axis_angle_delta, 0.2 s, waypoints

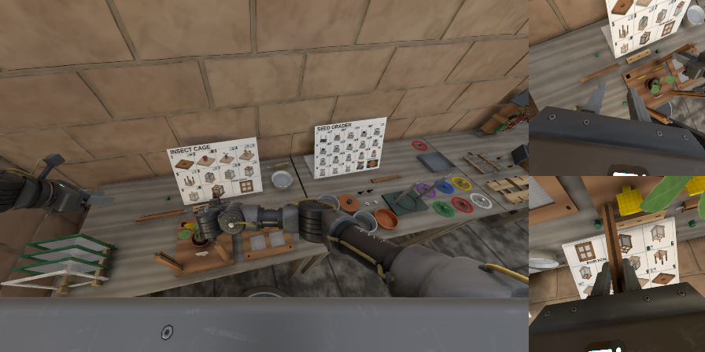R 487 193 175, 69 14 -70, -20 98 0, 21. L 409 497 361, 45 -21 -87, -42 -91 0, 38. Base. Head 0 52. Camera 125 1 830, 62 0 -79, 0 -100 0

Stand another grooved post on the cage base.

right position: -0.1 -0.1 -0.4; rotation: 0.73 0.04 -0.69 0.6; gripper: 0.9
left position: 0.0 0.0 0.0; rotation: 0.35 0.51 0.79 0.2
base: 0.0 0.0 -0.1
